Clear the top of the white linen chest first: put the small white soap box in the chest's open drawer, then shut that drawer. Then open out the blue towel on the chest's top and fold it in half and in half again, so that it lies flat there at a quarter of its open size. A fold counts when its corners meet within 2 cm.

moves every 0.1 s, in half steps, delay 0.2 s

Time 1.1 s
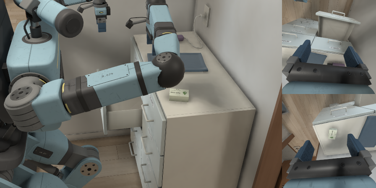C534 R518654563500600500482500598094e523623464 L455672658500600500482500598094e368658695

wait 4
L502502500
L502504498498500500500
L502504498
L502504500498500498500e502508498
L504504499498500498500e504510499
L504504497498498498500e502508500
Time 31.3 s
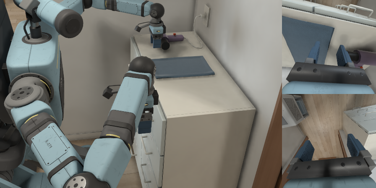C534 R505666458500600500482500598094e476642365 L525694656500600501482499598048e432646693

L524576510
L530588511e525524491
L526578508e526520489
L513556504e517516493
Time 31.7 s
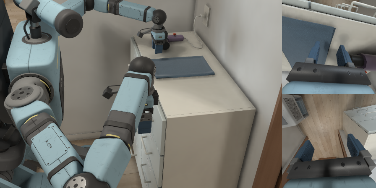C534 R505666458500600500482500598094e476642365 L529707657499600500482499598048e436650692

L504538501500500498489e508514497
L503520495e502502500
L503506491500500500479e506500497
L502500489
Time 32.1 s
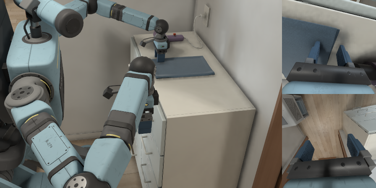C534 R505666458500600500482500598094e476642365 L531717657500600500482500598037e438653691

L500504490500500500490
L500504490
L502502489500500500491
L502502487
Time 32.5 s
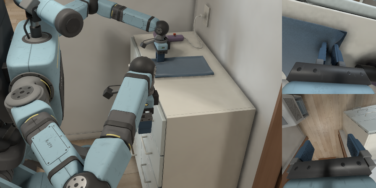C534 R505666458500600500482500598094e476642365 L531716655500600500482500598017e439653690

L502502487
hold
hold
L500502498500500500495
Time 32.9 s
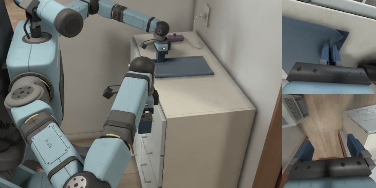C534 R505666458500600500482500598094e476642365 L532716653500600500482500598007e440653690

hold
L500496498
L503468483
L506438468
